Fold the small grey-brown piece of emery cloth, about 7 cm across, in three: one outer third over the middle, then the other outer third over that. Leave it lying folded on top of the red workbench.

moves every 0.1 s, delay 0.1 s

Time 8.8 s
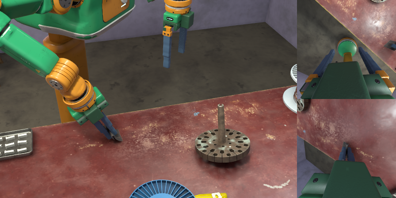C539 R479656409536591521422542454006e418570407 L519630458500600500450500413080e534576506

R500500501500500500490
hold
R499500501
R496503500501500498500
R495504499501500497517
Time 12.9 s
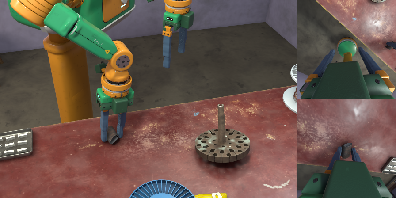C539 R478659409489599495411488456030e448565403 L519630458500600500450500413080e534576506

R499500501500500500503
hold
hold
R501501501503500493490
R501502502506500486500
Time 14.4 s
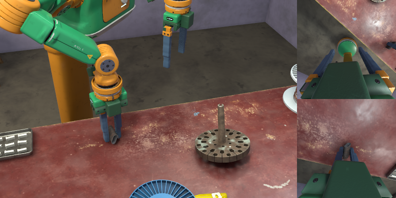C539 R478660410502600501410503456021e438568402 L519630458500600500450500413080e534576506

R500497501506500487490
R501498502505500489490
R500499503502500495495
R500500502500500499495
hold
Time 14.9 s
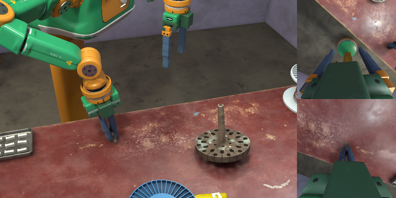C539 R479659410516598508412518457006e425575403 L519630458500600500450500413080e534576506

hold
R498499500
R499499501502500495500e490503503
R500498503505500490500
R501498504506500486500
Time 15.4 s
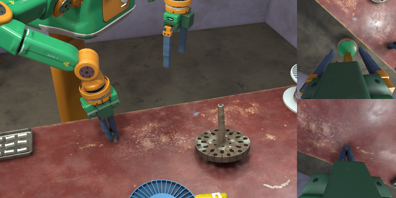C539 R479659410522597512413525457006e422575404 L519630458500600500450500413080e534576506

R500498503507500485500
R500497501508500483500
R500497500508501482500
R500497501508501482500
R500497503508500482500
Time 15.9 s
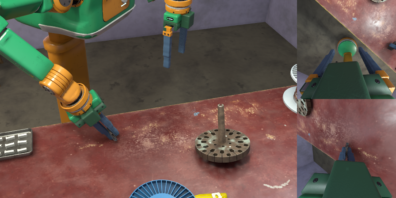C539 R480657410548585523424553463006e417571407 L519630458500600500450500413080e534576506

R501496503507499484520
R501498502504499490500
hold
hold
R497502500500500502511
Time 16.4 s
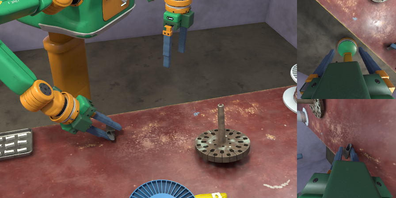C539 R480656411563572530436570468024e411576409 L519630458500600500450500413080e534576506

R495500499499500503500
R490501497497500506513
R487501496495500511500e501490502
R485503495494500515514
R487502495493500516500
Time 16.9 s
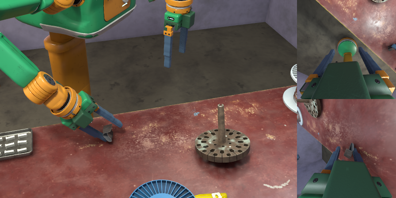C539 R478654410553581526428559465051e412572410 L519630458500600500450500413080e534576506

R489503495492500517510
R492501497493499516500
R494500498493499516504
R497497500493500516500
R499495502492500515500e521491494
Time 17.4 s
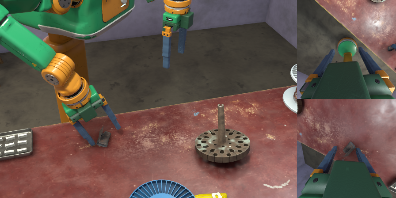C539 R474655408527595514414531458064e420565407 L519630458500600500450500413080e534576506

R500495502492500515500e523494493
R500495501493500515500e525495493 L499500501
R500495499493500514500
R500495500494500512500
R500497502496500507500
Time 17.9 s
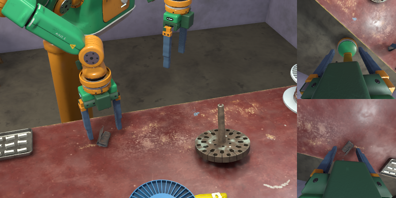C539 R474652407501600500410501456064e434560405 L519630458500600500450500413080e534576506

R500499502499500502500
hold
hold
R500500501500478500476
R500500502500455500460 L500500502
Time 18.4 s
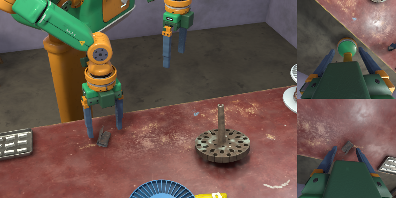C539 R474652408499600499415499447050e435560405 L519630458500600500450500413080e534576506

R500499502501445500465
R499499502501447500500
R494500503500459500500
R489501505500473500500
R487501506500481501500
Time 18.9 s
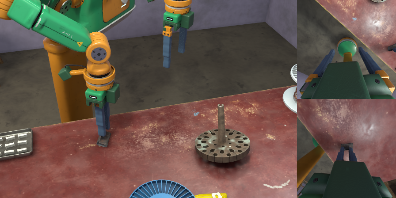C539 R473652408500600500476500403015e432562404 L519630458500600500450500413080e534576506

R487502506500484501500
R492505505500490500500
R497509503500496500500
R500510501
R501509500
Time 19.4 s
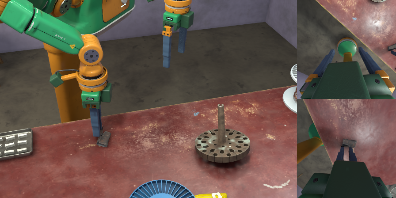C539 R469656410500600500495500400015e429565404 L519630458500600500450500413080e534576506

R502508501
R501507501
R500507501
R500507501
R500507501
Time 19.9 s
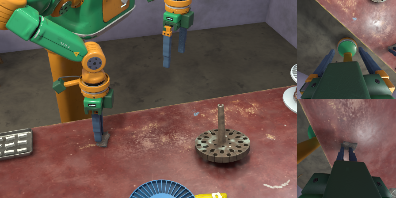C539 R470659410500600500495500400015e431567403 L519630458500600500450500413080e534576506

R500508501
hold
hold
hold
R500500500
R500490500501500500521
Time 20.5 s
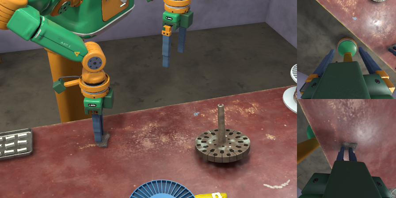C539 R470659410500600499495499400015e432567403 L519630458500600500450500413080e534577506

R500477501
R499466503500500500540
R498458503500500500530
R499454502500500501524
R500458502 L500500501
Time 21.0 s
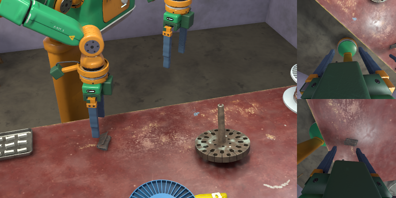C539 R470647410500600499495499400066e426561407 L519630458500600500450500413080e534576506

R500467501
R499481501501500500500
hold
R499498502
hold
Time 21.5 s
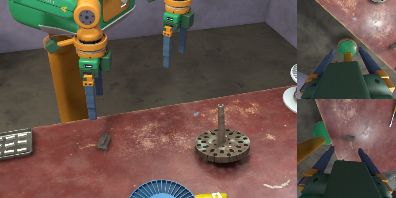C539 R470633410500600500495500400080e422556411 L519630458500600500450500413080e534576506

hold
R499513495500501500482
R498527490499501500460e507508491
R498537492499501500472e511512488
R499540498499500500483e513515487
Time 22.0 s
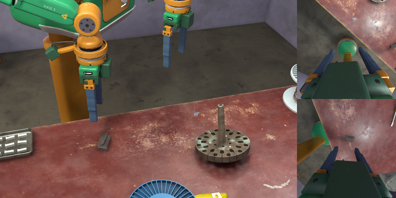C539 R470640407499600500494500400038e425559408 L519630458500600500450500413080e534576506

R499538502
R499532502
R499524501
R499517501
R500511501
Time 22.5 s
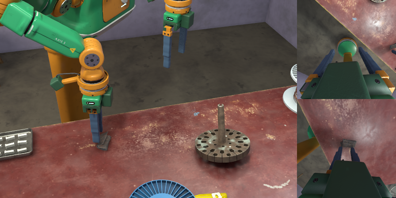C539 R470656407499600500494500400027e429566404 L519630458500600500450500413080e534576506

R500509501
R500508501
R499508502
R499509501501500500500
hold
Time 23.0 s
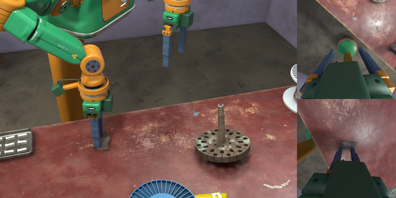C539 R470659407500600498494498400027e431568403 L519630459500600500450500413080e534576506

hold
hold
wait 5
R499508501
R499504501
R499499501
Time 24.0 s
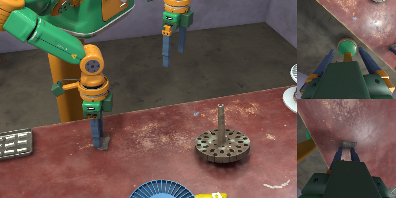C539 R470659407500600498494498400027e431568403 L519630459500600500450500413080e534576506

R500494501
R499488502
R499484503
R499483503
R499489501
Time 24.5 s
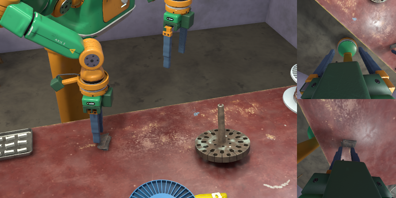C539 R470653407500600499494499400027e428565404 L519630458500600500450500413080e534576506

hold
hold
hold
R500502502500500500486
R500505502500500500473
